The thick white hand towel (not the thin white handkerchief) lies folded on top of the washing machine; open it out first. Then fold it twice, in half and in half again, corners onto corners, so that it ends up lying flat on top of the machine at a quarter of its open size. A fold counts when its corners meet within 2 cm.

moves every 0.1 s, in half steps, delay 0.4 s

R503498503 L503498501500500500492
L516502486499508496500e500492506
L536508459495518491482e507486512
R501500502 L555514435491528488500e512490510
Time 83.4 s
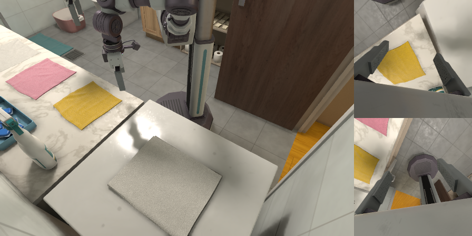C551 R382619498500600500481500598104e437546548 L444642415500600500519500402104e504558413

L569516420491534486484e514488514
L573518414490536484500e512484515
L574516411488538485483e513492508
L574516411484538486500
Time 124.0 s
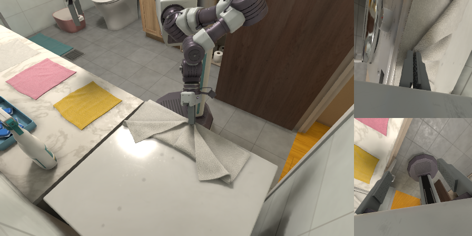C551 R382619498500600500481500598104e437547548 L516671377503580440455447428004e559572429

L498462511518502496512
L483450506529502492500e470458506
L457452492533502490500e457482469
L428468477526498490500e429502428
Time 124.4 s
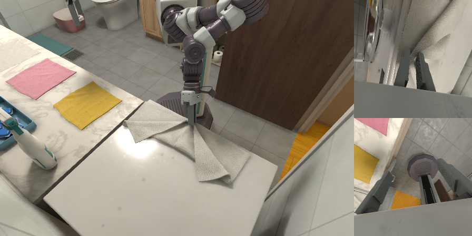C551 R382619498500600500481500598104e437547548 L516670378503581441455448427018e559571431

L411484464520494491504
L404490463518492491500
L404490463518492491500
L406488464518492491500e363490452
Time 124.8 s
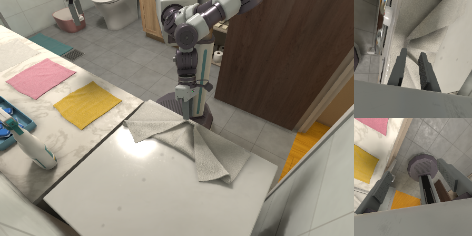C551 R382619499500600500481500598104e437547548 L510660377507590458451466419027e553564431

L406488464518492491504e357490464
L406486464516494492500e356502471
L411490464517494494500e361512480
L419490465515494495500
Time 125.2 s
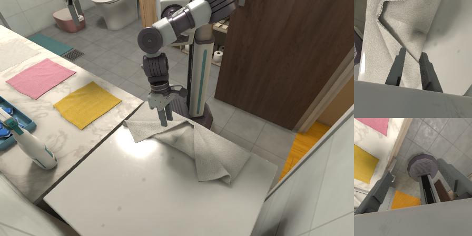C551 R382619498500600500481500598104e437546548 L489658369515595472455482413031e530564415

L442492476509496497500
L473494491504500499500
hold
L505496502
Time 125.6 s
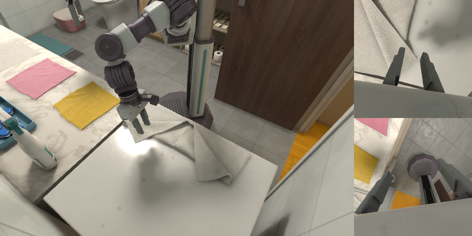C551 R382619498500600500481500598104e437546548 L469656360523596486459497409035e500563409

hold
hold
L503516508499472498500
L509532512498442494500e458528490
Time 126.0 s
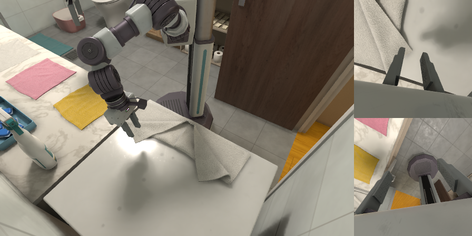C551 R382619498500600500481500598104e437546548 L464655358524596490459500409035e487565409

L512542515499424492500e447538487
L512544517499418492500e447544487
L511550517499422492500e455554482
L510548516500434494500e465554481
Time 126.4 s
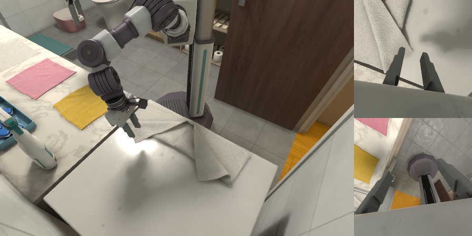C551 R382619499500600500481500598104e437546548 L464657359526596493473500404035e486566408

L506544511501460497500e478540487
L505538507500484500493
L503522508
L501510508500500500484
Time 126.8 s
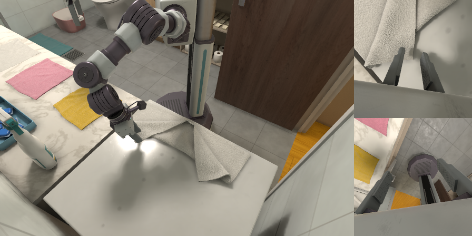C551 R382619498500600500481500598104e437546548 L466668362532594510529500404035e476575405

L501510508
L501508508500502500490
L501508508
L501508508498500501494
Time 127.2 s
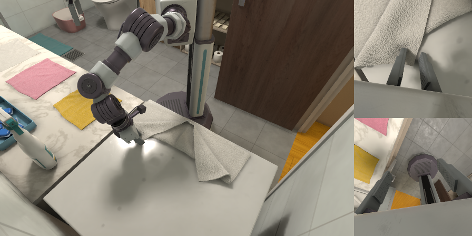C551 R382619499500600500481500598104e437546548 L466674363531594514541500409025e475580403

L500508511500500500495
L502508510
L501508508
hold
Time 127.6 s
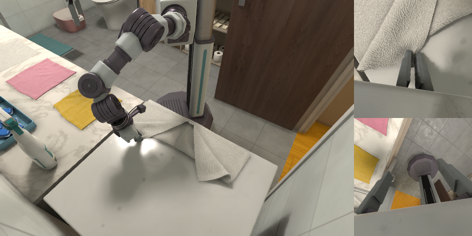C551 R382619498500600500481500598104e437546548 L465675365531594514541500409008e475580402

L502508506500502500500
L504508505500502500490
hold
L502504506500502500500
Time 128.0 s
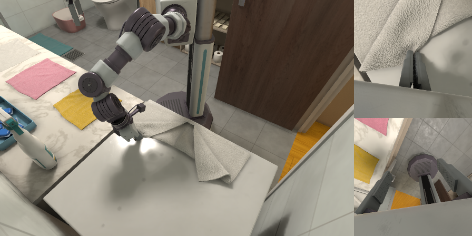C551 R382619498500600500481500598104e437546548 L465675366531594514542500409004e476580402

L503482509494506496500
L504458516487512494500
L503436526481518494500
L505430538478520493500
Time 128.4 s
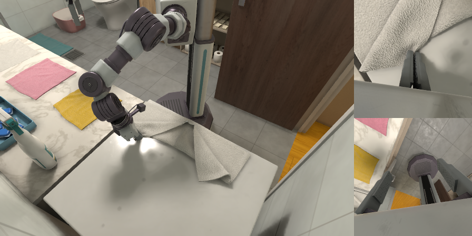C551 R382619499500600500481500598104e437546548 L465675366531594514541500409004e476580402

L508438550475524490500
L510452562475528490500
L511472571476530494500e519452534
L511490572482532496500
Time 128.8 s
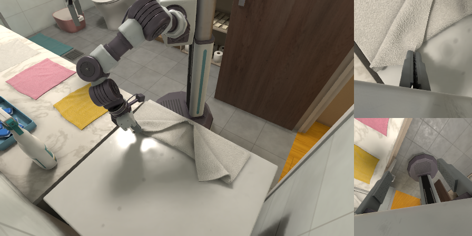C551 R382619498500600500481500598104e437546548 L465666369535594501532489406003e480572405

L511510571486530497500
L508524569491528499500
L509532565496526499500
L506530557496524501500
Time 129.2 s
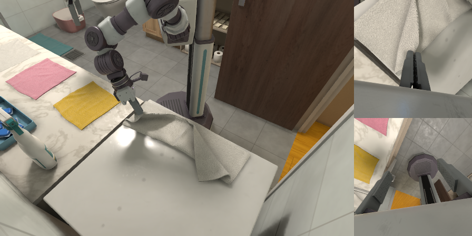C551 R382619498500600500481500598104e437546548 L467658383538589476511470405003e487559413

L504518535498514501500
L503504514
hold
hold
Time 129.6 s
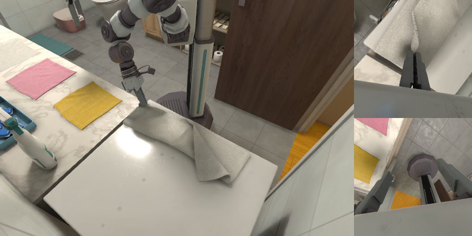C551 R382619498500600500481500598104e437546548 L468663396532587462491463408003e485556416

hold
hold
L501496502
hold
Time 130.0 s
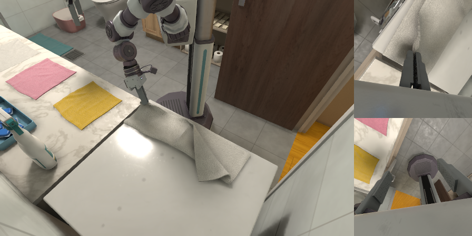C551 R382619498500600500481500598104e437546548 L469665399531587461488463408003e483557416

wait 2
L502510516
L503524531
L502530535
L503528533
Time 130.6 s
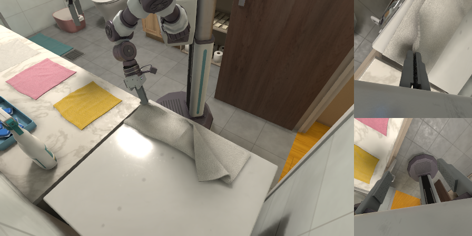C551 R382619498500600500481500598104e437546548 L468665399531587461488463408003e483557416

L504518522
hold
hold
hold
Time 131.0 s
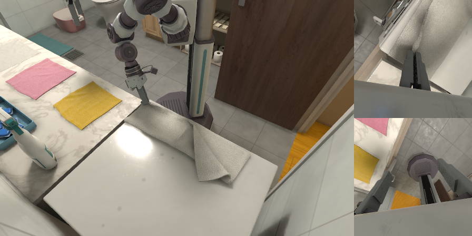C551 R382619498500600500481500598104e437546548 L468669404531586460488462408003e478558416

hold
L501494504500500500510
L500490506502502499520e509504495
L502482512509502501500e536498489
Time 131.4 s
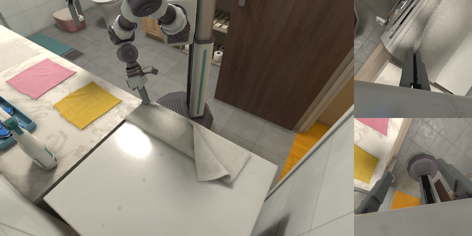C551 R382619498500600500481500598104e437546548 L469671406531587461488463408003e475559416

L505470515518504504516e571490485
L510448505531514504500e619490482
L515434488539524503500e642494487
L521432458536536500500e615484512
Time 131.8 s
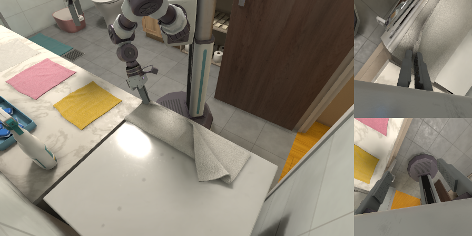C551 R382619498500600500481500598104e437546548 L469670407531587461487463408012e476559416

L527438428526546497503e576482521
L541456407514548493500e553494513
L555480399503546490500e541506502
L566494393497546491500
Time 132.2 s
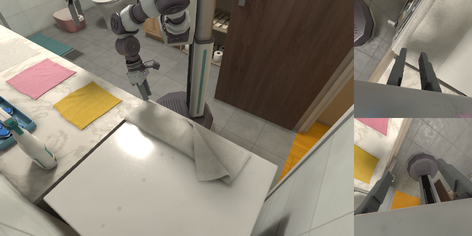C551 R383619498500600500481500598104e437546548 L470661407525594478479483404028e500557413

L571498396495544491500
L573500395493544492500
L571502396490544491503
L569502396488544491500
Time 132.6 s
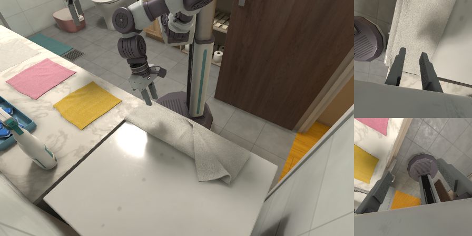C551 R382619499500600500481500598104e437546548 L478652389523596483447497415031e515556416

L570500394489546493500
L570500394490546495500
L570500394490544495500
L570500394488544496500
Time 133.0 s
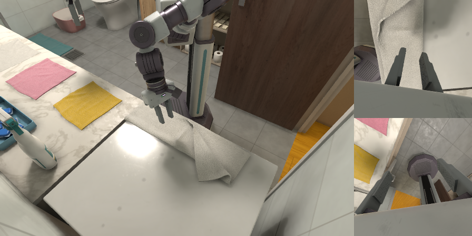C551 R383619498500600500481500598104e437546548 L493653366520594473423499437031e525560416

L569500396488544496500
L563500405488540496503
L554498419489534498500
L532496454493520498500
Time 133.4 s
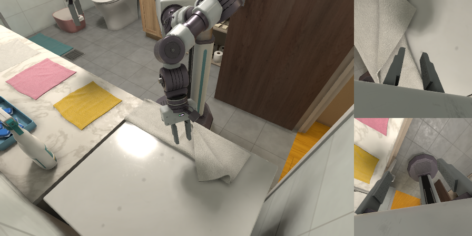C551 R382619498500600500481500598104e437546548 L508654344513592463406499466034e534565416

L514494484495508498500
hold
hold
hold
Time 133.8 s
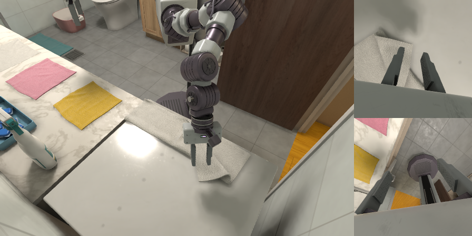C551 R382619498500600500481500598104e437546548 L521655324502589455400499495037e538571414

hold
hold
hold
L496528508504492501497
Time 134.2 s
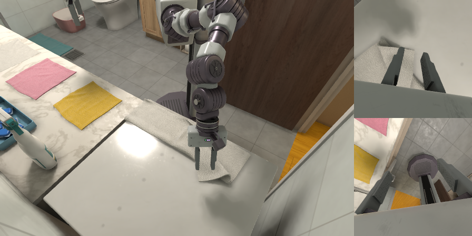C551 R382619499500600500481500598104e437546548 L523654322501588453400500498037e539572413

L494560513509482501500
L492576513509480501500
L493572511507484502500
L496556508504490501500
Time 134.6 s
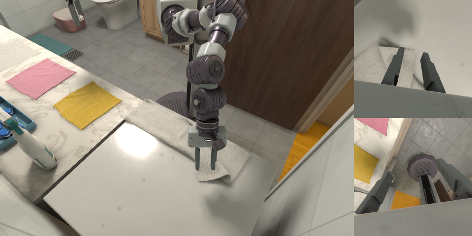C551 R382619498500600500481500598104e437546548 L523654322501588453400500498037e539572413

L500536506502496499493
L506518504
L508508504500500500489
L510506503
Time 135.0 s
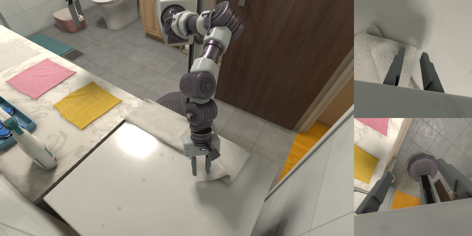C551 R382619498500600500481500598104e437546548 L521669324506591459401500486034e536579408

L509506501501502502490
L509506501500502500491
L509506501500500500494
L509506501
